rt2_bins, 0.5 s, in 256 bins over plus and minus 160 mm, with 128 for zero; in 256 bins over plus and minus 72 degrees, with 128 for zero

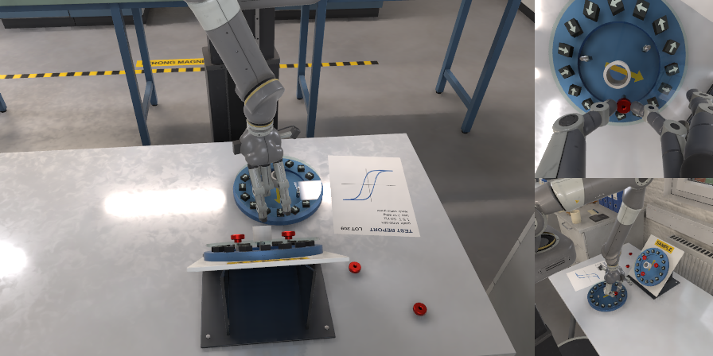R 363 -30 800, -1 -1 -100, 99 15 -1, 21, tips 0 -24 175, 30 107 169, 0 21 177, -30 107 170. Base. Camera 1176 -184 1600, -71 15 -69, 20 98 1

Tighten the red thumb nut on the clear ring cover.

0 128 128 128 128 128 68 243 128 125 129 128 125 129 128 132 129 128 127 128 128 128 128
